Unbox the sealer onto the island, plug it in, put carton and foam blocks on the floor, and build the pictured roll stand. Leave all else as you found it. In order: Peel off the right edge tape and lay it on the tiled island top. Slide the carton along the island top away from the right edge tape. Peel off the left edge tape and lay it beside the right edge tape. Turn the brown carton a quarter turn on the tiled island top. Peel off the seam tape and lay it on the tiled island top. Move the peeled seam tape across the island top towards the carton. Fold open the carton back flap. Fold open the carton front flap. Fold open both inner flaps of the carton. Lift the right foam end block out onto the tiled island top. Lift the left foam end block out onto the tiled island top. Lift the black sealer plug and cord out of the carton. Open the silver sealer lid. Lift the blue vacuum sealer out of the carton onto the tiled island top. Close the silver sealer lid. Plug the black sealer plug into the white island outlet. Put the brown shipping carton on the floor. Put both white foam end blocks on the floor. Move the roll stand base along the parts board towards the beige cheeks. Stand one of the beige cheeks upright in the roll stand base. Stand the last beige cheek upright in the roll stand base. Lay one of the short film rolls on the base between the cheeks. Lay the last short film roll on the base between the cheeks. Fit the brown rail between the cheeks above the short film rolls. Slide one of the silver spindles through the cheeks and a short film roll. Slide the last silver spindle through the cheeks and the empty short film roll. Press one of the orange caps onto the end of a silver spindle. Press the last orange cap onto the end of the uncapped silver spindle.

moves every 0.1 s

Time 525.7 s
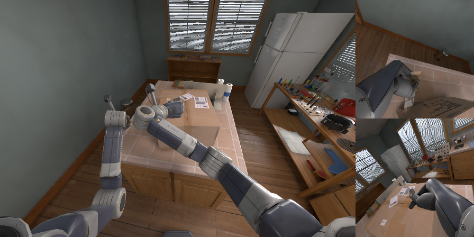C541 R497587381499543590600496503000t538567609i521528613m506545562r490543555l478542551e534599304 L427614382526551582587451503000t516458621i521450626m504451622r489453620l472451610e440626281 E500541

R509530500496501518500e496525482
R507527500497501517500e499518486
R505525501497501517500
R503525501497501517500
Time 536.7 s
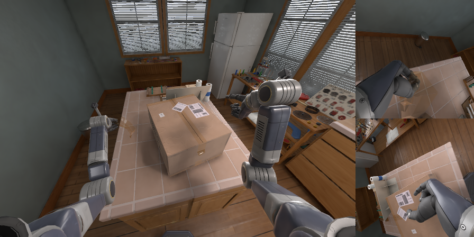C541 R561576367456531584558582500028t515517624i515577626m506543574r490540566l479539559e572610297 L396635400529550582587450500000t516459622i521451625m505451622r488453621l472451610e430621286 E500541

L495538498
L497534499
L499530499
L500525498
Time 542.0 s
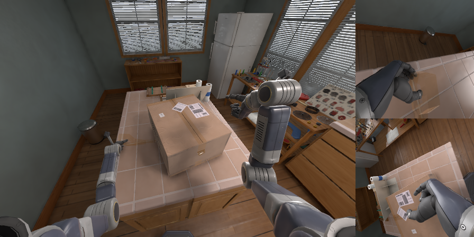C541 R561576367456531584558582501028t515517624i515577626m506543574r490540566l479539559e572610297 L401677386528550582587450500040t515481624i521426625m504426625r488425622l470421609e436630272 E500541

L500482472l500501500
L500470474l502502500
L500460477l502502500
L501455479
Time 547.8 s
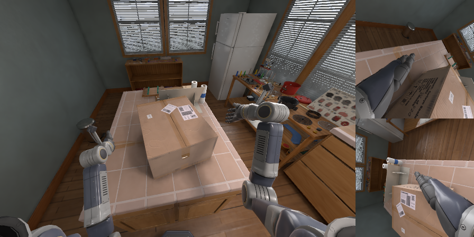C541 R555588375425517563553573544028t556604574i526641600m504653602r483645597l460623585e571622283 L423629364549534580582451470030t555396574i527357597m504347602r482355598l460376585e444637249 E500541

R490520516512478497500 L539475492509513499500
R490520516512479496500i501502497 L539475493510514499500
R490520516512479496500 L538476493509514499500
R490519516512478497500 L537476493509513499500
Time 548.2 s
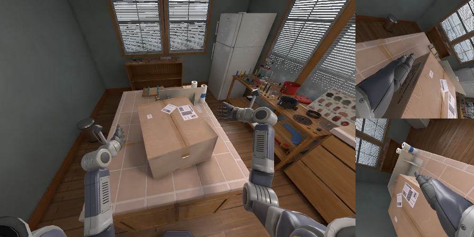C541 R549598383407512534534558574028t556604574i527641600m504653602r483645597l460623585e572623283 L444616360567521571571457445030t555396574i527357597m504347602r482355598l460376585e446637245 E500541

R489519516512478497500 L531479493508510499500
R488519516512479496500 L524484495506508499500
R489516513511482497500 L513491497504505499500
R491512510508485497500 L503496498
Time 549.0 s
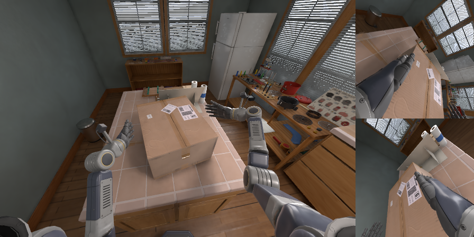C541 R543609391401514497503538593028t556604574i527641600m504653602r483645597l460623585e573613293 L455608357576514563563462432030t555396574i527357597m504347602r482355598l460376585e446637243 E500541

hold
hold
hold
hold
R499499498
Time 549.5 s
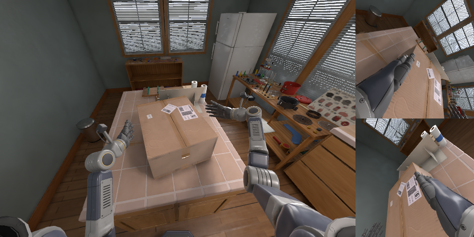C541 R543609391401514498503538592028t556604574i527641600m504653602r483645597l460623585e573613294 L455609357576514563563462433030t555396574i527357597m504347602r482355598l460376585e446637243 E500541

L499500499
hold
hold
R497511500 L501512502
R495525502 L502525506
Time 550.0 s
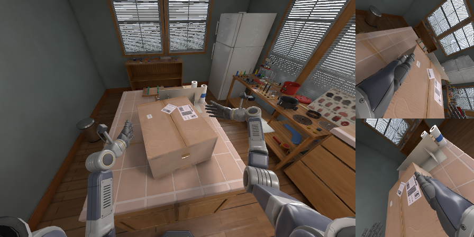C541 R543609391401514498503538593028t556604574i527641600m504653602r483645597l460623585e573613293 L455609358576514563563462432030t555396574i527357597m504347602r482355598l460376585e447637243 E500541

R492538504 L504537509
R490543504 L505543510
R486534501 L510535509
R484520497 L514520508
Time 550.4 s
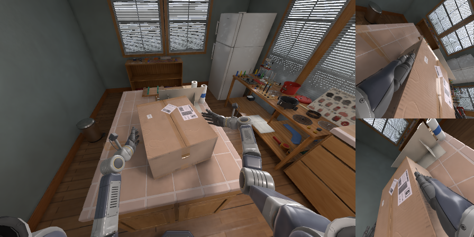C541 R539626393401514497503538592028t556604574i527641600m504653602r483645597l460623585e570615293 L457626362576514563563462432030t555396574i527357597m504347602r482355598l460376585e448637239 E500541

R483508494e496508493 L515509506
R483502492e497508492 L515502505
R484499492i500502497 L515499505
R482499492i500501498 L518499505500501500500
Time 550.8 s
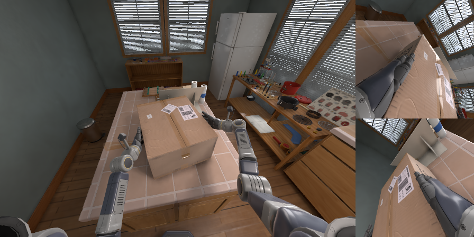C541 R533630391401514499505538593030t556604574i527644597m504655600r483645597l460623585e568619289 L463630366575514564564462433031t555396574i526355595m504345599r482354596l460376585e447637240 E500541

R479500492 L520499506m501502503l499500500
R479500490i501499501m501496505l500499501 L522499505m501503504r501504505l500501501
R485500485499496501500m501496506r500497504 L524499501501506498500i501506507r501504505
R493500480499496502500i501497503 L528499496501509497500i501507509m501505507l500503503
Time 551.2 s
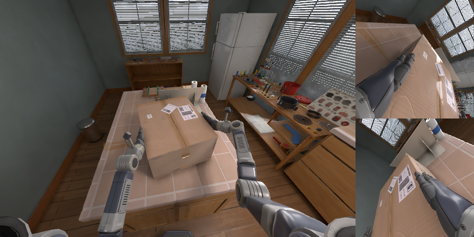C541 R530630389401516504510536593034t556604574i527648590m504659595r483650591l460626581e566622285 L466630367572518567568464437036t555396574i526351589m504340594r482349590l460373580e447637240 E500541

R503500472498497502500i501496504m501492510r500495506 L534499489501511496500i501509511m501506509l500504505
R510500466498498502500i500495505m500491511r499494507l499496505 L541498482501512496500i500510513m501509511r501507509l499504505
R516500464498499503500i499495504m499491510r499494508l499495505 L547497478501512495500i499512515m499512515r500509511l498506507
R519500463498499503500m498491510r499492510l499495506 L552497475500512495500i499513517m499513516r499510513l498507508
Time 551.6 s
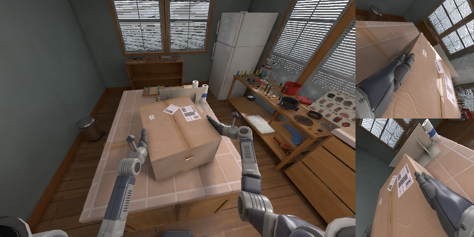C541 R539629379402517508514536592033t555604574i528647592m506657597r483649593l460625582e569628273 L474631361575518564566465433038t555396574i528349585m505338590r483348587l461372578e450637234 E500541

R520500464498499503500i499497503m498490510r499492509 L553497476500512495500i499515519r499512515l498508509
R517501465497499503500i499494506l499495506 L551497478500512494500i499516519m499513517r499513515
R513501467497499503500i499494507r500491510l500494507 L548497480500512494500i500516519m500515518r500513515l499508509
R511501467497498504500i499494507r500491511l500493508 L547498480500512494500i500517519r500513515
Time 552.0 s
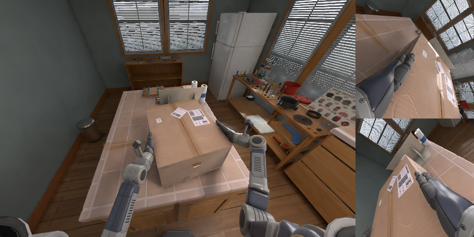C541 R549629368403518515520535591032t555604574i527646593m505656598r482648594l460625582e566632265 L483630353578518560562465430036t555396574i527351589m504340594r482350591l459375582e448636229 E500541

R511501467498498504500i499494507m498491510r500490511l500493508 L547498479500513494500i500518520m500516518r500513515l499507508
R512501466498498504500r500490511l500492508 L549498478500513494500i500518519m500517518r500514515
R513501465497498504500i499494508r500488512l500492508 L551497477500513494500m500518519r500515516l499507508
R514500465497498504500i499493508m499490511r500489511l500492508 L552497475500514494500i499520519m500519519r501516516l500508509
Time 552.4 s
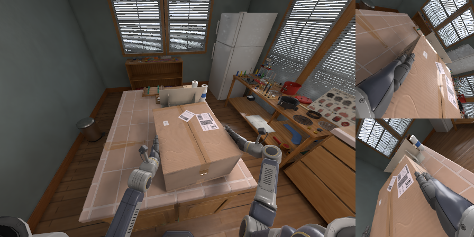C541 R558630358404518520525535590031t555604574i527645593m504655599r482647595l460624583e565635256 L491631347580519557560465428034t555396574i527352592m504342597r482352593l459377584e448635224 E500541

R513501466497498505500m499489512r500488512 L552497475500514494500i500520519m500520520r501516517
R511501467497498505500i499494506m499489512l501492508 L552497476500514494500i500520519m500521520r501517517
R510501468498497505500i499495505m499488512r501489512 L552497476500514493500m500521519l500507506
R510501468498496505500i499496505m499488512r501488512l501492508 L552497475500515493500i500520518m500521519r501514513l500507506
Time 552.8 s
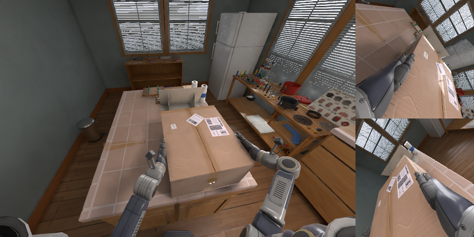C541 R569630347405518527531535588030t555604574i527644595m504654601r482646596l460623584e562636251 L500631340583519553556465425031t555396574i527355595m504345600r482355597l459379587e447634221 E500541

R510501468497496505500i500496505m499488512l501492509 L552497475500515493500r501514513
R509501469497497505500i500496506 L552497475500515493500l500504504
R506501473498496505500i499494507m499488513 L549497476500514494500r501514513l501504504
R502501479498495505500i499493508l501493507 L544498479500514494500i499520517m500521518l501503503
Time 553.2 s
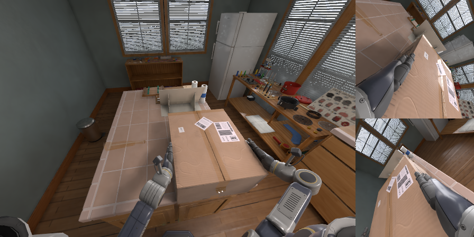C541 R579630335407519532537535586030t555604574i527644596m505654601r482645597l460623585e560637249 L509631333586519548552465422030t555396574i527356596m504346601r482356598l460380588e447634219 E500541

R501500487m498488512 L531497484r501514512
R503501494m498489511r501489511 L519497488l501502502
R508501497 L508497490r501513511
R515500497i499495505m498489510l501495504 L500497489l500498498
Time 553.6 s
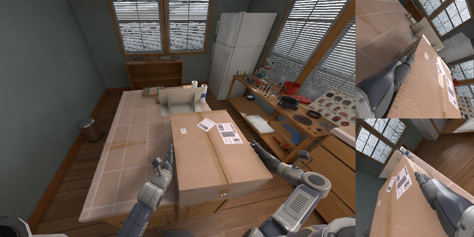C541 R583630333407518531535535587026t555604574i527641600m505650606r482641601l460619590e563636251 L509631331588518545548464420027t555396574i527359600m504349605r482359601l461382590e446633216 E500541

R522496497i499498502m498493506r501492507l501496503 L494493489m500516513r501510508l500496496
R525489496499498503500i500503496m499497502l499505495 L491487491i499513510m500516512
R520472495i501506494m501506494r500505495 L493471492m500511508l500498497
R512456494i501505495m501508492r499509492l499506494 L496455492i500503502m501505504r500492494
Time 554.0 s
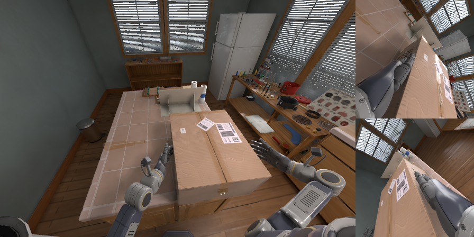C541 R592623333405514527531538587023t556604574i526641600m503645611r483634608l460620588e570634258 L503624328591515539542462418013t555396574i525374612m503363617r483370610l461378586e444632215 E500541

R506450493m501509491r499509491l500503497 L496447491i501500500m501502501r499489492
R503450492i500501499r499506494e521491508 L496448491i501488491m502498498r499490492
R502458492e522492502 L496457492i500486489m500489491r499493493
R502469494e519493498 L496468493i500488490m500487489r500496495
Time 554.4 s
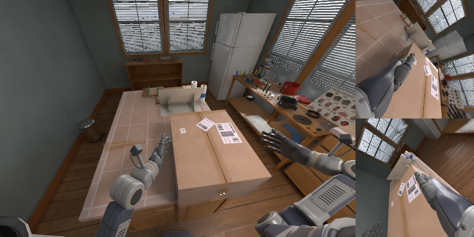C541 R594603330405515527531538587029t555604574i527644597m504653602r482645598l460623585e579630261 L501603325591515538541462417019t555396574i526365606m505361615r482357601l460378585e444635224 E500541

R501483496i500501499e511496498 L498483496i500493493m500488490
R499494498i500501498e504499499 L499494498i501495494m500492492
Lm500495495
Li500498498
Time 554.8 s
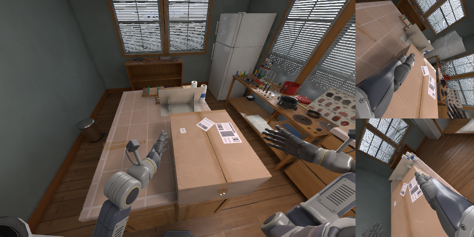C541 R595599329405514527530538587029t555604574i527644597m504653602r482645598l460623585e582629261 L501599324591515538541462417028t555396574i527358598m505348604r482355597l460378585e444636229 E500541

Ri500501498
Ri500501498
hold
hold
Re503499495
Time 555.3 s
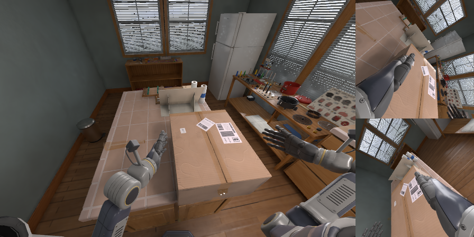C541 R595599329405514527530538587028t555604574i527641600m504653602r482645598l460623585e582629261 L501599324591515538540462417030t555396574i527356597m505346602r482355597l460378585e444636229 E500541

Re507499487
Re511499482
Re512498480
Re513496480
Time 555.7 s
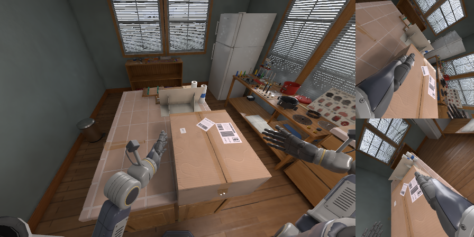C541 R595599329405514527530538587028t555604574i526641600m504653602r482645598l460623585e586628253 L501599324591515538540462417030t555396574i527356597m505346602r482355597l460378585e444636228 E500541

Re513495479
Re513494479
Re514493479
Re515491479
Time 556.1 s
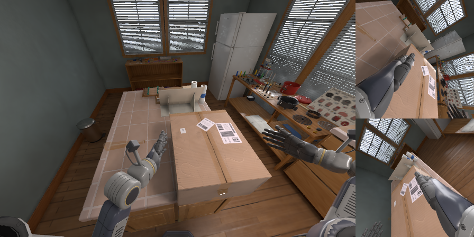C541 R594599329405514527530538587028t555604574i526641600m504653602r482645598l460623585e592626244 L501599324591515538540462417030t555396574i527356597m505346602r482355597l460378585e444636228 E500541

Re515489478
Re516487478
Re517485478
Re517483478
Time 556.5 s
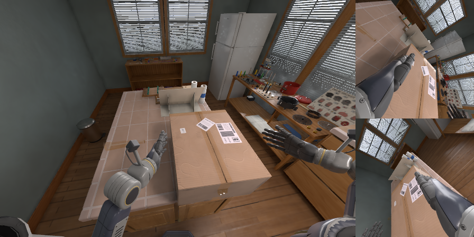C541 R594599329405514527530538587028t555604574i526641600m504653602r482645598l460623585e599620234 L501599324591515538540462417030t555396574i527356597m505346602r482355597l460378585e444636228 E500541

Re517480479
Re517478479
Re518475480
Re517473481
